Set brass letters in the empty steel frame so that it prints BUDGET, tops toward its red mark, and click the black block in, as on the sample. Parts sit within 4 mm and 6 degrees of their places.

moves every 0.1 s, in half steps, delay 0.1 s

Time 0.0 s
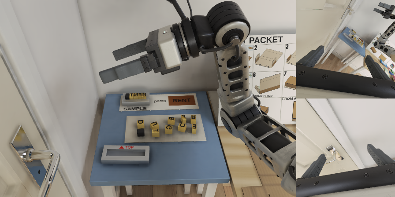C542 R479564344405531497505525597110e554615357 L474603225488529595590463523110e520635137

hold
R500494500 L500494500
R500482500e500480500 L500480500e500482500
R500464500e500464500 L500464500e500464500
R500452500e500452500 L500452500e498454499
R500448500e502446505 L500450500e496452500
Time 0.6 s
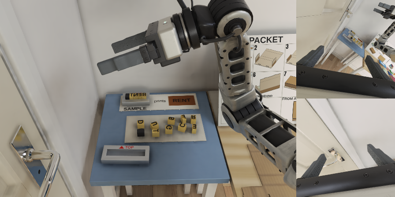C542 R479557344405531497505525597110e554608358 L474596225488529595590463523110e520629137

R500452500e501452503 L500452500e497454501
R500458500e498460499 L500458500e502458501
R500470500e496472494 L500470500e507464499
R500486500e498486495 L500486500e507478499
hold
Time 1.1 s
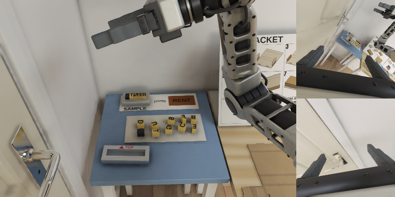C542 R479548344405531497505525597110e554599357 L474586225488529595590463523110e520619137

R500500500
L500498500
hold
R499502502500500500460
R500516511500496494460
